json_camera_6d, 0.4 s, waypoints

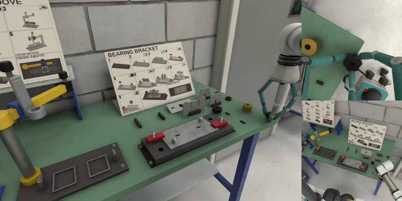R 478 56 660, 6 89 46, 42 39 -82, 35, tips 0 -22 199, 21 12 199, -22 13 200. Base. Camera 1225, -6 -89 -46
{"arm": {"position": [0.478, 0.056, 0.660], "rotation": [0.907, -0.241, 0.346, 0.417, 0.392, -0.820], "gripper": 0.035, "thumb": [0.000, -0.022, 0.199], "index": [0.021, 0.012, 0.199], "middle": [-0.022, 0.013, 0.200]}, "base": [0.000, 0.000, 0.000]}

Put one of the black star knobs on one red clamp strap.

{"arm": {"position": [0.425, 0.013, 0.624], "rotation": [0.833, -0.296, 0.467, 0.550, 0.353, -0.757], "gripper": 0.020, "thumb": [0.000, -0.012, 0.196], "index": [0.008, 0.005, 0.195], "middle": [-0.008, 0.005, 0.195]}, "base": [0.000, 0.000, 0.000]}
